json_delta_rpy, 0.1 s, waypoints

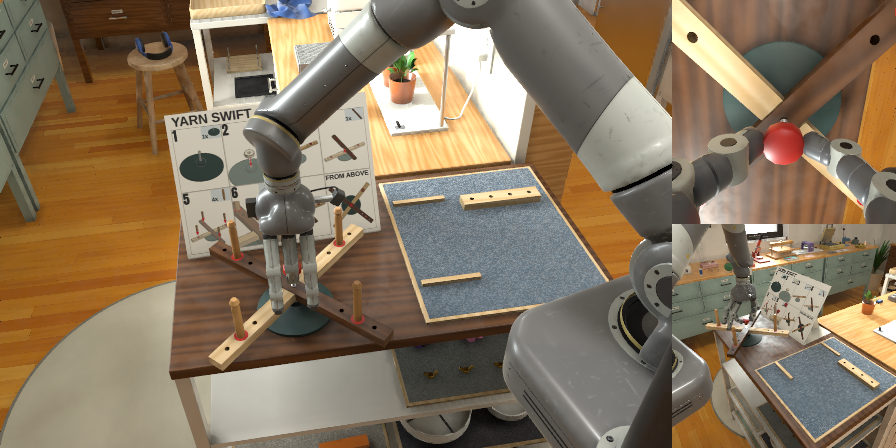R 559 323 115, -3 1 -100, -97 26 3, 27, tips 0 -27 175, 30 95 176, 0 23 177, -30 95 176. Base. Camera -243 525 885, 73 -26 -64, -37 -93 -4

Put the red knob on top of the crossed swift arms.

{"arm": {"position": {"x": -2.6, "y": -1.1, "z": -4.0}, "rotation": {"roll": 0.1, "pitch": -0.1, "yaw": -0.2}, "grip": 0.08, "thumb": {"thumb_x": 0.0, "thumb_y": 12.5, "thumb_z": -4.4}, "index": {"index_x": 0.0, "index_y": 0.2, "index_z": -0.1}, "middle": {"middle_x": 0.0, "middle_y": -19.5, "middle_z": -7.2}, "ring": {"ring_x": 0.0, "ring_y": -0.1, "ring_z": 0.1}}, "base": {"forward": 0.7, "left": 0.0, "turn_left": 0.0}}
